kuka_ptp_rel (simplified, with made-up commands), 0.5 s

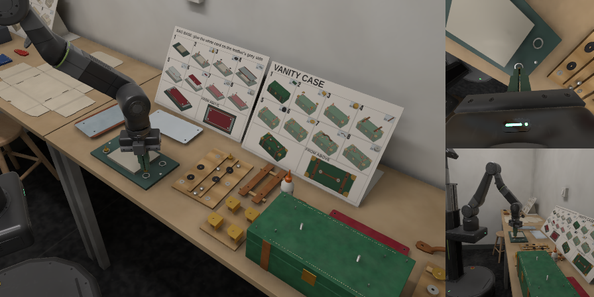R joints 2 40 95 0 45 113, 518 -84 56, 1 0 -100, 91 -42 1, 2. Torso joints 426. Base. Camera 312 -955 834, 37 68 -64, 88 -48 0

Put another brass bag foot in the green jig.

PTP_REL {A1 0.00, A2 0.80, A3 0.89, A4 0.00, A5 -1.72, A6 0.01}
GRIP(0.5)
